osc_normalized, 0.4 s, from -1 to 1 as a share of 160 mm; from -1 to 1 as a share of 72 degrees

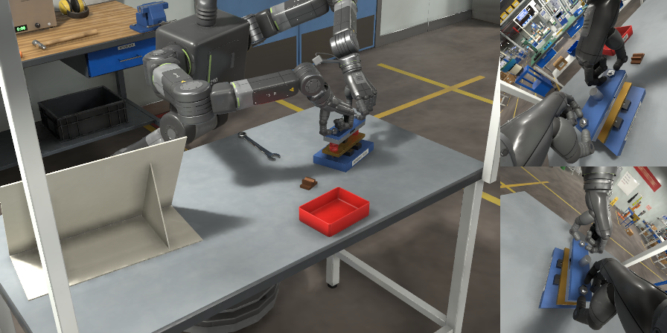R 569 -63 99, 0 0 -100, 38 92 0, 13, tips 17 27 107, 18 67 108, 6 44 74, -10 40 66, -21 39 59. L 564 66 99, -1 0 -100, -87 50 1, 13, tips 17 -27 106, 17 -67 108, 6 -44 74, -10 -40 66, -21 -39 60. Base. Camera 1408 -1533 909, -54 69 -47, 80 60 -4

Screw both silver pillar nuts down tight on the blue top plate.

[-0.001, -0.002, -0.001, 0.000, 0.000, 0.007, 0.73, 0.000, 0.000, 0.000, 0.000, 0.000, 0.000, 0.000, 0.000, 0.000, 0.000, 0.000, 0.000, 0.000, 0.000, 0.000, 0.002, -0.002, -0.001, 0.001, 0.000, 0.081, 0.73, 0.000, 0.000, 0.000, 0.000, 0.000, 0.000, 0.000, 0.000, 0.000, 0.000, 0.000, 0.000, 0.000, 0.000, 0.000, 0.000, 0.000, 0.000]
